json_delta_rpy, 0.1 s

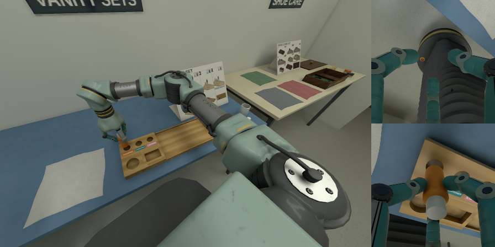R 559 -30 110, 0 0 -100, -28 -96 0, 25, tips 0 -17 146, 19 11 146, -19 11 146. L 365 302 198, 0 0 -100, 83 -55 0, 43, tips 0 30 147, 25 -15 147, -26 -15 147. Base. Camera 91 -48 564, 56 -44 -70, -61 -79 0

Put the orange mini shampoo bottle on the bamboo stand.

{"right": {"grip": 0.07}, "left": {"grip": 0.31}}
